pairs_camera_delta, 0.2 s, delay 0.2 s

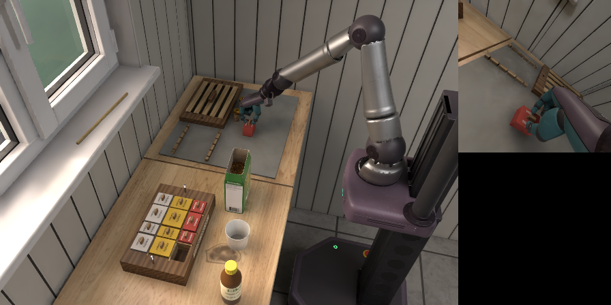R 80 -126 1554, 0 72 69, -96 -20 21, 8, tips 15 30 124, 16 64 125, 6 43 74, -10 40 66, -22 39 59. Base. Camera 1052, -1 -72 -69

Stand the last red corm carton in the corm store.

position x=+0 y=+1 z=+1 grip=-7 thumb thumb_x=+0 thumb_y=+5 thumb_z=+0 index index_x=+0 index_y=-4 index_z=+0 middle middle_x=+0 middle_y=+0 middle_z=-1 ring ring_x=+0 ring_y=+0 ring_z=+0 little little_x=+0 little_y=+0 little_z=+0 | base forward=+0 left=+0 turn_left=+0.0
